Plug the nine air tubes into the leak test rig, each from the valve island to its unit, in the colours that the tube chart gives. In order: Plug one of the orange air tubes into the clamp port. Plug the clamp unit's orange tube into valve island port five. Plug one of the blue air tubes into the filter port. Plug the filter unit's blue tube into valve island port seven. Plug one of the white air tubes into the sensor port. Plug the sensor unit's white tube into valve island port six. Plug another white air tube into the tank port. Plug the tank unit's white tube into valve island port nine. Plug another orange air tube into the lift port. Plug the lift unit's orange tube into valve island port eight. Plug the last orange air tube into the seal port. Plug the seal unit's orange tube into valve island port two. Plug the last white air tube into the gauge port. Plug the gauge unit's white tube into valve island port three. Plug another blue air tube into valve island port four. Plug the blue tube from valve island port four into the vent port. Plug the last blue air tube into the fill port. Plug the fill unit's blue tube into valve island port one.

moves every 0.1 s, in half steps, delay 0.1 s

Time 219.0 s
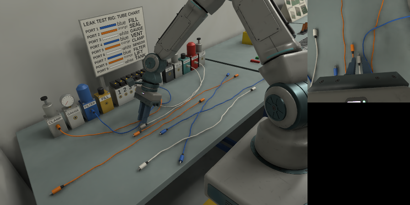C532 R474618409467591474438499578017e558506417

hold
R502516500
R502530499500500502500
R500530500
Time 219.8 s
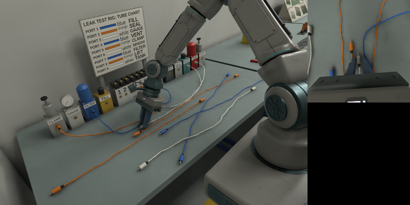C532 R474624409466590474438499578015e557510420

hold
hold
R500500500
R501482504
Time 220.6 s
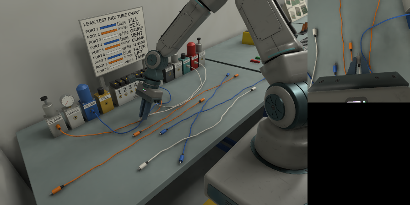C532 R476613413465590475440499580012e561506417

R535470578498540500500
R537494587498546500500
R537502585500548500500
R538504583500550500500
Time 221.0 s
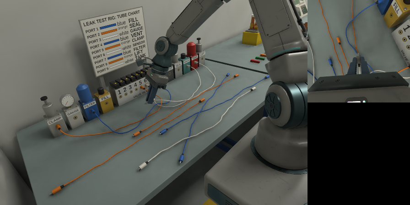C532 R483608430459590486466500594012e570500413

R539502584500548500500
R539504586500548500500
R537504585502548500500
R536502583502548499500
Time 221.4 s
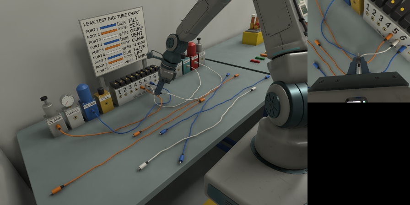C532 R492608448456590501502500600012e573499411

R538502583500550498500
R539504584500550500500
R537504585500548500500
R532506582500548500500
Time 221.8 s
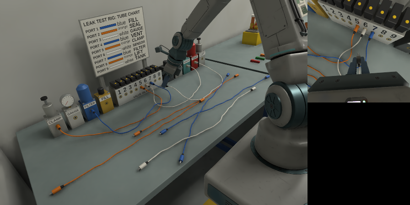C532 R500609466460590517539500592012e571498410

R524508578502548499500
R507514572502546499500
R487520563500544500500
R474518547500532500500
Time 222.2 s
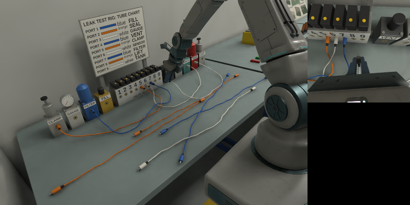C532 R504611483468590530568500573012e562500411

R474512533502518499500
R485506519502508499500
hold
hold
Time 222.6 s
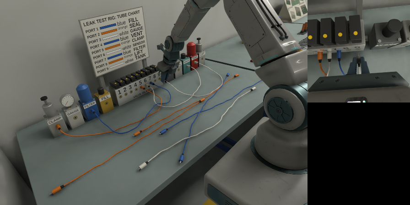C532 R500613489473590534577499564012e551505412

R500498498500500500500
hold
R497498503
R495496505500500502500
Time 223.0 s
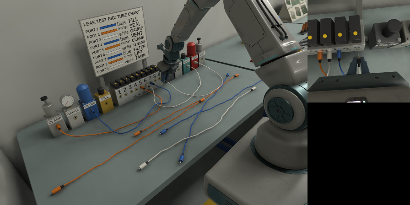C532 R500613489473590534577499564012e551505412

R492496506
R494498509
R491500512
R486500515
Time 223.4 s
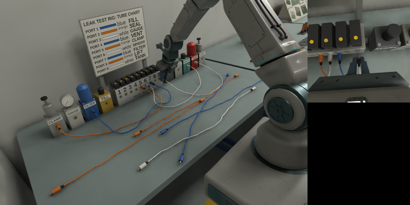C532 R498613491472590534577500564012e551505413

R483498519
R482498522
R489498512
R498500500
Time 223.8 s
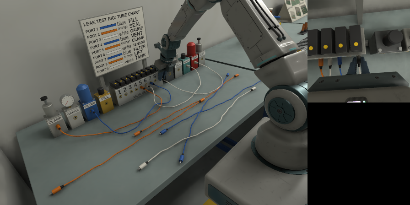C532 R496613493473591533577500564012e549508415

R501498494
hold
hold
R501498496500500500511
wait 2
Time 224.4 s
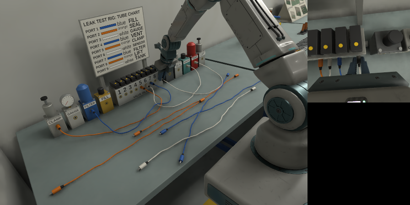C532 R496613493472590535577500563012e549507414

hold
hold
R503498497
R505496497
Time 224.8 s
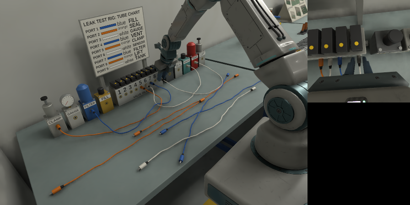C532 R496613493472590535577500563023e550507414

R515482489500502500500
R531466481500506500500
R566466489498522500500
R599476506498538500500
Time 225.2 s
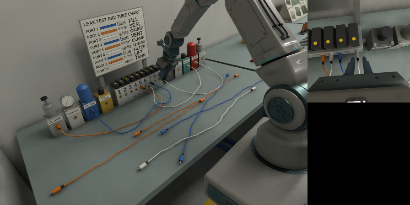C532 R501608490473590536580500560023e552503411

R617486518498546500500
R622492523500550500500
R623496526500552500500
R623496526498552500500
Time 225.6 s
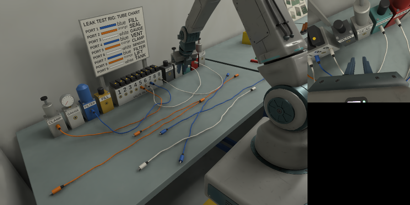C532 R527605494487590542596501529023e555498405

R625496526499552498500
R623496526500552498500
R621496525500552500500
R623498526500552500500
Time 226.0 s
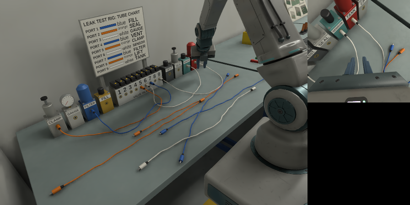C532 R554604499504590543599501489023e555497405

R621502525498550500500
R614512523498546500500
R594536519500532498500
R573558514500518498500
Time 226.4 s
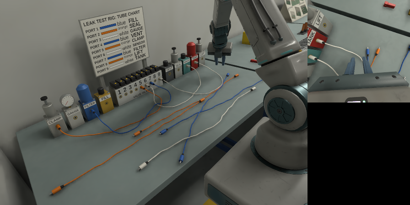C532 R580606504518591538589501455023e556501410

R548558507500508498500
R528546505
R512524501500500500500
hold
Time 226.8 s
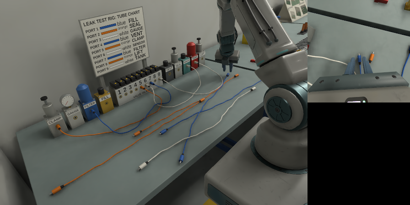C532 R589617506521590537587500450023e558508419

hold
hold
R500516500
R502532500500498498500
R501532502
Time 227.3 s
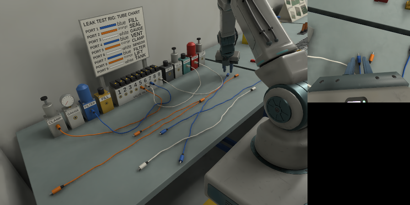C532 R589619506521590537587501450023e559509420

R500520502
R500510498
R500506498
hold
